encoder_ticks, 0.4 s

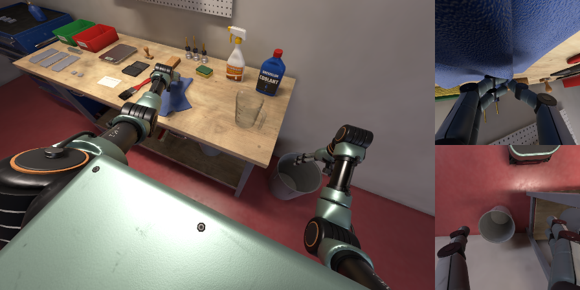R joints 25 0 85 0 -110 -90, 544 -237 859, 0 0 -100, 0 100 0, 126, tips 0 -75 146, 12 74 147, -12 74 147. L joints 48 28 36 4 -36 -88, 745 620 938, 66 44 -61, -39 90 22, 0, tips 0 9 144, 12 -9 146, -12 -7 145. Torso joints 742. Camera 117 30 1489, 48 23 -85, 43 -90 0
2338,2048,3013,2048,794,1024,126,0,-75,146,12,74,147,-12,74,147,2590,2369,2463,2092,1634,1052,0,0,9,144,12,-9,146,-12,-7,145,742

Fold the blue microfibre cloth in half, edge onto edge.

2338,2048,3012,2048,794,1024,126,0,-75,146,12,74,147,-12,74,147,2571,2384,2531,2111,1583,1049,42,0,29,146,12,-30,146,-12,-28,147,742
